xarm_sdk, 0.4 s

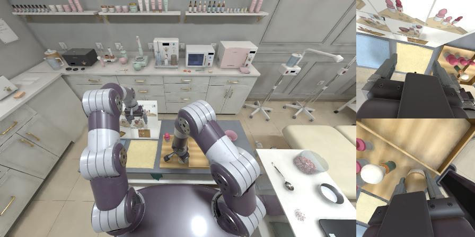R 346 -25 66, 12 -10 -99, -76 -65 -2, 52. L 530 265 203, 0 0 -100, 0 -100 0, 94. Base. Head 0 48. Camera 22 2 803, 67 0 -75, 0 -100 0
right.set_servo_cartesian([345.8, -24.6, 65.7, -178.6, -8.9, -49.5])
right.set_gripper_position(472)
left.set_servo_cartesian([529.9, 265.2, 203.4, 179.9, 0.1, 0.0])
left.set_gripper_position(850)
base.move(0.0, 0.0, 0.0)
head.move(0.1, 48.1)

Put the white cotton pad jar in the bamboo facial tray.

right.set_servo_cartesian([346.1, -24.8, 57.7, -178.5, -8.9, -49.5])
right.set_gripper_position(383)
left.set_servo_cartesian([529.6, 265.2, 203.5, 180.0, 0.1, 0.0])
